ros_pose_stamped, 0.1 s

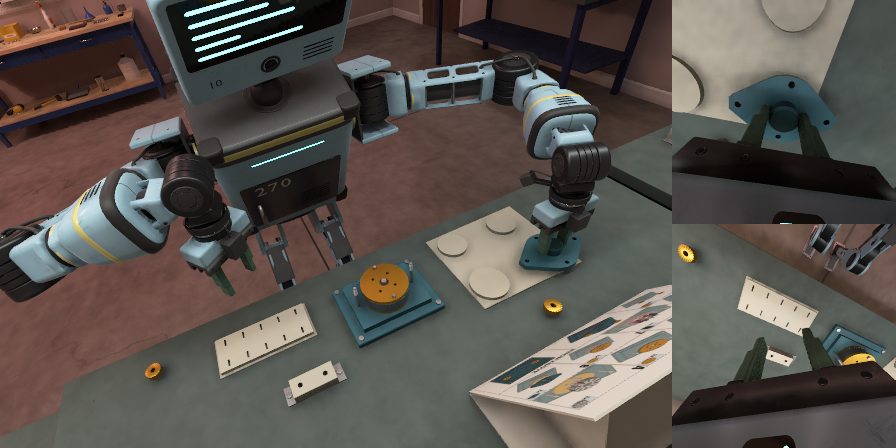R 392 -183 193, 0 0 -100, -62 78 0, 50. L 512 445 43, 0 0 -100, 0 100 0, 41. Base. Camera 883 -104 676, -72 18 -67, 37 91 -16
right_pose: {position: {x: 0.3919, y: -0.1831, z: 0.1930}, orientation: {x: 0.328, y: -0.945, z: -0.001, w: 0.001}}
right_gripper: {position: 0.0500}
left_pose: {position: {x: 0.5125, y: 0.4452, z: 0.0435}, orientation: {x: 0.000, y: -1.000, z: -0.001, w: 0.001}}
left_gripper: {position: 0.0406}
base: {forward: 0.0000, left: 0.0000, turn_left: 0.000}

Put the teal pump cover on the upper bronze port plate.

left_pose: {position: {x: 0.5124, y: 0.4453, z: 0.0445}, orientation: {x: 0.000, y: -1.000, z: 0.000, w: 0.001}}
left_gripper: {position: 0.0006}
